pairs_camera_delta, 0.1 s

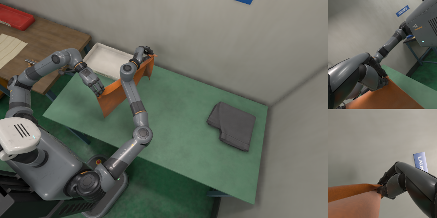R -93 -329 1077, 64 -17 75, -10 -99 -14, 0, tips 17 36 124, 24 52 125, 6 53 125, -13 47 121. L -351 -84 948, 28 69 67, -68 -35 65, 1, tips 18 -34 124, 24 -52 125, 6 -50 124, -13 -48 121. Base. Camera 1162, 8 -44 -90

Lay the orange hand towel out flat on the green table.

R: position x=-1 y=-1 z=-1 rotation rx=-0.4 ry=+0.6 rz=+0.9 grip=-1 thumb thumb_x=+3 thumb_y=+30 thumb_z=-14 index index_x=-2 index_y=-19 index_z=-9 middle middle_x=+0 middle_y=-9 middle_z=-5 ring ring_x=+0 ring_y=+0 ring_z=+0 | L: position x=-10 y=-3 z=-4 rotation rx=-0.5 ry=+0.8 rz=+1.0 grip=-1 thumb thumb_x=+2 thumb_y=-30 thumb_z=-12 index index_x=-2 index_y=+21 index_z=-10 middle middle_x=+0 middle_y=+7 middle_z=-4 ring ring_x=+0 ring_y=-1 ring_z=+0 | base forward=+0 left=+0 turn_left=+0.0
